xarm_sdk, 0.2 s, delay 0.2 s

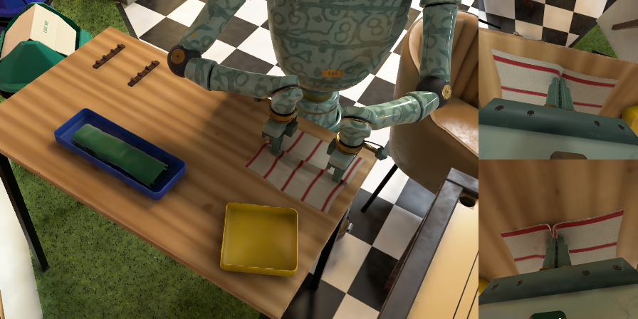R 342 -162 16, 1 1 -100, -84 54 0, 2. L 445 -2 18, 0 -1 -100, 83 -56 0, 2. Base. Camera 1357 -364 1127, -65 7 -75, 2 100 7
right.set_servo_cartesian([342.4, -161.7, 15.6, 179.9, 0.8, -123.0])
right.set_gripper_position(19)
left.set_servo_cartesian([445.2, -2.0, 18.1, 179.8, 0.3, 55.9])
left.set_gripper_position(18)
base.move(0.0, 0.0, 0.0)

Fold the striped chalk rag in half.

right.set_servo_cartesian([344.4, -161.2, 29.1, 179.9, 0.7, -123.0])
right.set_gripper_position(36)
left.set_servo_cartesian([446.0, -3.4, 31.3, 179.9, 0.3, 55.9])
left.set_gripper_position(24)
base.move(0.0, 0.1, 0.0)
